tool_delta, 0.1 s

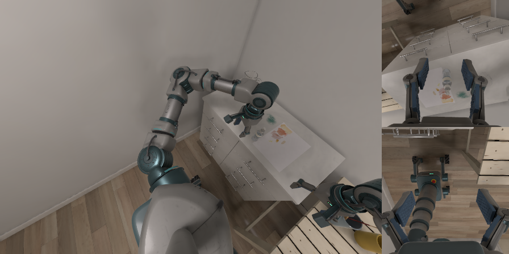R 416 534 4, 0 100 0, 57 0 -82, 96. L 223 513 286, -1 100 2, -22 -2 98, 55. Base. Head 55 60. Camera 1596, 0 87 50, 100 0 0

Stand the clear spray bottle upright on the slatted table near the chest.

R499499500500500500500 L501500500 B525496550
